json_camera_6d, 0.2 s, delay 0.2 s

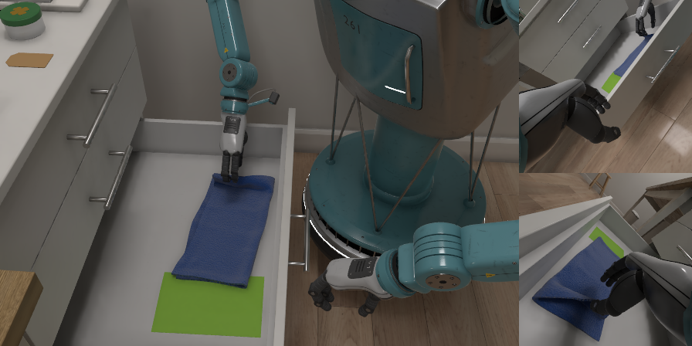R -56 -8 1224, -1 74 67, -22 65 -73, 41, tips 15 19 124, 21 74 126, 4 74 125. L 138 209 824, 1 71 71, 94 24 -25, 41, tips 15 -19 124, 21 -74 125, 4 -75 125. Camera 1227, -1 -71 -71
{"right": {"position": [-0.056, -0.008, 1.224], "rotation": [0.976, 0.149, -0.158, -0.217, 0.651, -0.727], "gripper": 0.041, "thumb": [0.015, 0.019, 0.124], "index": [0.021, 0.074, 0.126], "middle": [0.004, 0.074, 0.125]}, "left": {"position": [0.138, 0.209, 0.824], "rotation": [0.343, -0.665, 0.663, 0.939, 0.236, -0.250], "gripper": 0.041, "thumb": [0.015, -0.019, 0.124], "index": [0.021, -0.074, 0.125], "middle": [0.004, -0.075, 0.125]}}

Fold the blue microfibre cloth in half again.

{"right": {"position": [-0.049, -0.027, 1.218], "rotation": [0.970, 0.168, -0.174, -0.242, 0.712, -0.659], "gripper": 0.041, "thumb": [0.015, 0.018, 0.124], "index": [0.021, 0.075, 0.126], "middle": [0.004, 0.074, 0.125]}, "left": {"position": [0.138, 0.209, 0.824], "rotation": [0.343, -0.665, 0.663, 0.939, 0.235, -0.250], "gripper": 0.041, "thumb": [0.015, -0.019, 0.124], "index": [0.021, -0.074, 0.125], "middle": [0.005, -0.075, 0.125]}}
